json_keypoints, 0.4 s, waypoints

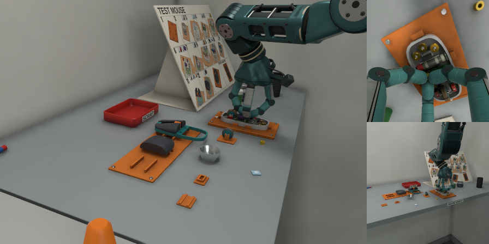R 220 -364 20, 0 0 -100, 99 -10 0, 4, tips 0 -10 137, 9 5 137, -9 5 137. Base. Camera 633 317 307, -31 -87 -38, -95 30 8
{"arm": {"points": [220.6, -363.7, 139.7, 208.4, -362.3, 19.7, 232.5, -364.8, 19.7], "thumb": [0.0, -10.3, 136.7], "index": [9.2, 5.3, 136.9], "middle": [-9.0, 5.2, 137.0]}, "base": [0.0, 0.0, 0.000]}

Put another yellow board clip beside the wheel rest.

{"arm": {"points": [220.5, -363.7, 139.5, 210.5, -362.2, 19.6, 230.3, -364.9, 19.5], "thumb": [0.0, -4.8, 132.6], "index": [1.2, 0.3, 130.4], "middle": [-1.0, 0.2, 131.4]}}
